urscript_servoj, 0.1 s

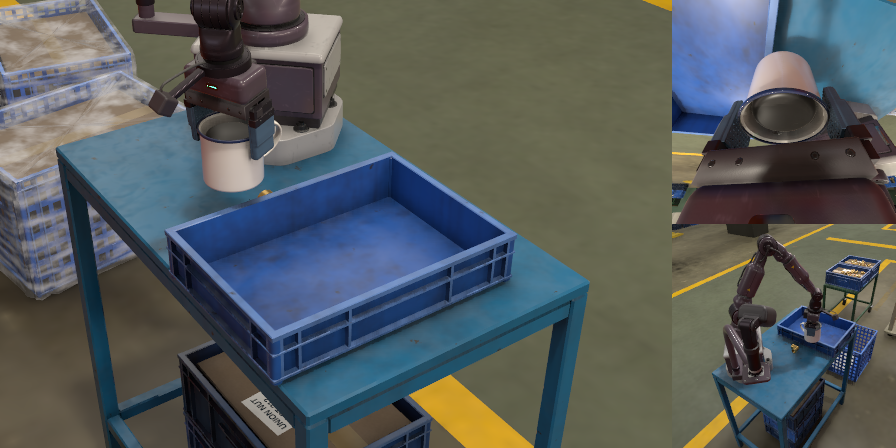R joints -15 25 -12 120 11 40 17, 329 32 167, -8 3 -100, -37 -93 0, 85. Camera 1451 374 791, -82 -15 -55, -18 98 0
servoj([-0.2681, 0.4337, -0.2169, 2.0995, 0.1913, 0.7018, 0.2982])
rq_move(23)

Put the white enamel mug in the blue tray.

servoj([-0.3374, 0.5137, -0.1951, 1.9503, 0.1998, 0.7628, 0.3954])
rq_move(50)
